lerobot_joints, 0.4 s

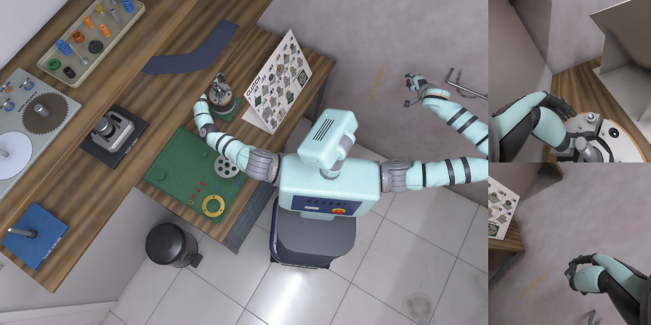R joints 45 109 -26 132 88 -59 71, 441 -316 1163, 26 2 -97, 96 9 26, 0, tips 28 65 80, 24 92 102, 4 34 54. L joints 38 58 -5 52 110 -88 4, 545 496 942, -11 -35 -93, -99 15 6, 27, tips 13 -19 105, 21 -58 105, 5 -58 105. Torso joints 287. Base. Camera -359 153 2351, 33 12 -93, 12 -99 -8
{"right_j1.pos": 44.5, "right_j2.pos": 109.0, "right_j3.pos": -26.2, "right_j4.pos": 132.4, "right_j5.pos": 88.3, "right_j6.pos": -59.0, "right_j7.pos": 71.0, "right_grip.pos": 0, "right_thumb_x.pos": 27.5, "right_thumb_y.pos": 65.1, "right_thumb_z.pos": 79.5, "right_index_x.pos": 24.3, "right_index_y.pos": 91.8, "right_index_z.pos": 102.1, "right_middle_x.pos": 4.2, "right_middle_y.pos": 34.1, "right_middle_z.pos": 53.8, "left_j1.pos": 38.1, "left_j2.pos": 57.9, "left_j3.pos": -5.0, "left_j4.pos": 52.2, "left_j5.pos": 109.7, "left_j6.pos": -87.6, "left_j7.pos": 3.7, "left_grip.pos": 33, "left_thumb_x.pos": 13.2, "left_thumb_y.pos": -18.8, "left_thumb_z.pos": 104.6, "left_index_x.pos": 20.5, "left_index_y.pos": -58.1, "left_index_z.pos": 105.5, "left_middle_x.pos": 4.8, "left_middle_y.pos": -58.4, "left_middle_z.pos": 105.1, "t1.pos": 287.3, "forward.pos": 0.0, "left.pos": 0.0, "turn_left.pos": 0.0}

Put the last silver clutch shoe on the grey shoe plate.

{"right_j1.pos": 44.5, "right_j2.pos": 109.0, "right_j3.pos": -26.2, "right_j4.pos": 132.4, "right_j5.pos": 88.3, "right_j6.pos": -59.1, "right_j7.pos": 71.0, "right_grip.pos": 0, "right_thumb_x.pos": 27.5, "right_thumb_y.pos": 65.1, "right_thumb_z.pos": 79.4, "right_index_x.pos": 23.8, "right_index_y.pos": 91.4, "right_index_z.pos": 101.8, "right_middle_x.pos": 4.2, "right_middle_y.pos": 34.1, "right_middle_z.pos": 53.7, "left_j1.pos": 38.5, "left_j2.pos": 57.1, "left_j3.pos": -5.1, "left_j4.pos": 50.6, "left_j5.pos": 109.7, "left_j6.pos": -87.5, "left_j7.pos": 2.6, "left_grip.pos": 15, "left_thumb_x.pos": 15.2, "left_thumb_y.pos": -38.7, "left_thumb_z.pos": 98.6, "left_index_x.pos": 18.7, "left_index_y.pos": -47.0, "left_index_z.pos": 102.4, "left_middle_x.pos": 4.4, "left_middle_y.pos": -49.4, "left_middle_z.pos": 101.9, "t1.pos": 287.3, "forward.pos": 0.0, "left.pos": 0.0, "turn_left.pos": 0.0}
